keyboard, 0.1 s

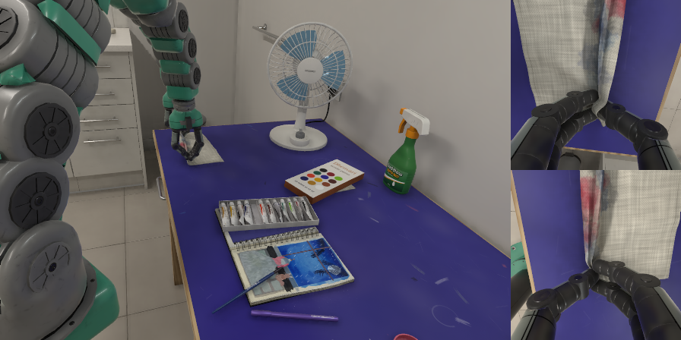R -167 470 888, 5 100 2, 92 -5 39, 0, tips 0 -5 145, 12 4 147, -12 0 145. L -227 472 1059, 5 100 2, -92 5 -38, 0, tips 0 8 146, 12 -4 147, -12 -4 147. Camera 498, 3 50 87, 100 -7 0

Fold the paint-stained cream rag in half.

R> a1 l1 L> a1
